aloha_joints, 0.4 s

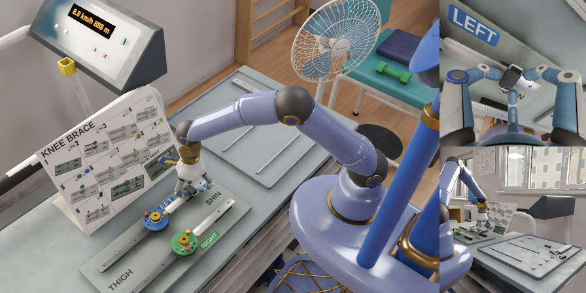R joints -48 40 -22 93 18 50 110, 485 269 46, 0 0 -100, -2 -100 0, 40, tips 0 -28 132, 24 14 132, -24 14 132. Torso joints 540. Base. Camera -133 875 1138, 44 -53 -72, -76 -65 1
[-0.833, 0.692, -0.378, 1.631, 0.315, 0.878, 1.917, 0.28, 0.000, -0.028, 0.132, 0.024, 0.014, 0.132, -0.024, 0.014, 0.132, 0.540, 0.000, 0.000, 0.000]

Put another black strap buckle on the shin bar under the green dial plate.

[-0.840, 0.663, -0.388, 1.626, 0.303, 0.911, 1.926, 0.31, 0.000, -0.030, 0.132, 0.025, 0.015, 0.133, -0.026, 0.015, 0.132, 0.540, 0.000, 0.000, 0.000]
